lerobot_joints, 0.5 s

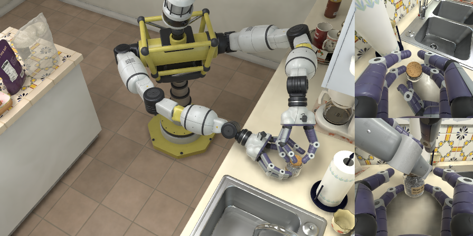R joints 99 -14 -89 41 55 -13 128, 1050 414 50, 68 73 -11, 73 -68 0, 121, tips 29 -73 235, 29 73 234, -29 46 232, -29 -44 232. L joints -48 141 63 71 -80 49 -68, 1067 419 128, 77 -14 -62, -18 -98 0, 17, tips 29 22 233, 29 -20 232, -29 -37 235, -29 40 235. Torso joints 308. Camera 1895 -179 1512, -64 5 -76, 13 99 -5
{"right_j1.pos": 99.4, "right_j2.pos": -14.2, "right_j3.pos": -88.7, "right_j4.pos": 40.8, "right_j5.pos": 54.7, "right_j6.pos": -13.1, "right_j7.pos": 128.5, "right_grip.pos": 60, "right_thumb_x.pos": 29.5, "right_thumb_y.pos": -73.1, "right_thumb_z.pos": 234.7, "right_index_x.pos": 29.5, "right_index_y.pos": 73.1, "right_index_z.pos": 234.5, "right_middle_x.pos": -29.5, "right_middle_y.pos": 45.6, "right_middle_z.pos": 232.2, "right_ring_x.pos": -29.5, "right_ring_y.pos": -44.0, "right_ring_z.pos": 232.0, "left_j1.pos": -47.7, "left_j2.pos": 141.3, "left_j3.pos": 62.7, "left_j4.pos": 71.1, "left_j5.pos": -80.1, "left_j6.pos": 48.9, "left_j7.pos": -67.5, "left_grip.pos": 9, "left_thumb_x.pos": 29.5, "left_thumb_y.pos": 22.4, "left_thumb_z.pos": 232.5, "left_index_x.pos": 29.5, "left_index_y.pos": -20.4, "left_index_z.pos": 232.1, "left_middle_x.pos": -29.5, "left_middle_y.pos": -37.4, "left_middle_z.pos": 235.1, "left_ring_x.pos": -29.5, "left_ring_y.pos": 40.2, "left_ring_z.pos": 234.6, "t1.pos": 308.2}

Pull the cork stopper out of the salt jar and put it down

{"right_j1.pos": 99.4, "right_j2.pos": -14.2, "right_j3.pos": -88.7, "right_j4.pos": 40.7, "right_j5.pos": 54.8, "right_j6.pos": -13.0, "right_j7.pos": 128.4, "right_grip.pos": 60, "right_thumb_x.pos": 29.5, "right_thumb_y.pos": -73.2, "right_thumb_z.pos": 234.2, "right_index_x.pos": 29.5, "right_index_y.pos": 73.3, "right_index_z.pos": 234.5, "right_middle_x.pos": -29.5, "right_middle_y.pos": 34.1, "right_middle_z.pos": 229.6, "right_ring_x.pos": -29.5, "right_ring_y.pos": -32.9, "right_ring_z.pos": 229.4, "left_j1.pos": -44.5, "left_j2.pos": 144.8, "left_j3.pos": 57.8, "left_j4.pos": 72.2, "left_j5.pos": -85.9, "left_j6.pos": 50.5, "left_j7.pos": -53.0, "left_grip.pos": 0, "left_thumb_x.pos": 29.5, "left_thumb_y.pos": 13.0, "left_thumb_z.pos": 227.9, "left_index_x.pos": 29.5, "left_index_y.pos": -7.0, "left_index_z.pos": 226.9, "left_middle_x.pos": -29.5, "left_middle_y.pos": -8.9, "left_middle_z.pos": 226.0, "left_ring_x.pos": -29.5, "left_ring_y.pos": 13.2, "left_ring_z.pos": 226.5, "t1.pos": 308.2}
